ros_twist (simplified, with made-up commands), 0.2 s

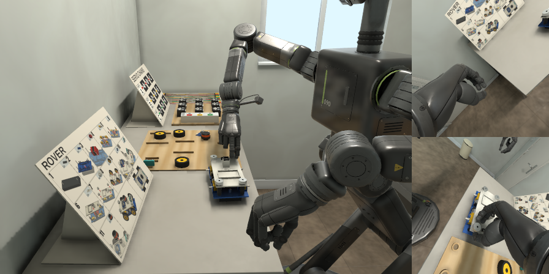R 347 -142 91, 0 -1 -100, 26 97 -1, 31, tips 15 24 125, 24 70 125, 6 70 125, -10 40 66, -22 39 59. L 428 382 151, 0 0 -100, -91 42 0, 5, tips 15 -37 124, 24 -56 125, 6 -57 125, -10 -40 66, -22 -39 60. Base. Camera 641 809 551, -18 -91 -38, -98 20 0

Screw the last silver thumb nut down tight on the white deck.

right_twist: {linear: {x: 0.001, y: -0.001, z: 0.001}, angular: {x: 0.00, y: 0.01, z: 0.69}}
right_gripper: {position: 0.031}
right_thumb: {thumb_x: 0.000, thumb_y: 0.000, thumb_z: 0.000}
right_index: {index_x: 0.000, index_y: 0.000, index_z: 0.000}
right_middle: {middle_x: 0.000, middle_y: 0.000, middle_z: 0.000}
right_ring: {ring_x: 0.000, ring_y: 0.000, ring_z: 0.000}
right_little: {little_x: 0.000, little_y: 0.000, little_z: 0.000}
left_twist: {linear: {x: 0.000, y: 0.000, z: 0.000}, angular: {x: 0.00, y: 0.00, z: 0.00}}
left_gripper: {position: 0.005}
left_thumb: {thumb_x: 0.000, thumb_y: 0.000, thumb_z: 0.000}
left_index: {index_x: 0.000, index_y: 0.000, index_z: 0.000}
left_middle: {middle_x: 0.000, middle_y: 0.000, middle_z: 0.000}
left_ring: {ring_x: 0.000, ring_y: 0.000, ring_z: 0.000}
left_little: {little_x: 0.000, little_y: 0.000, little_z: 0.000}
cmd_vel: {linear: {x: 0.000, y: 0.000}, angular: {z: 0.00}}
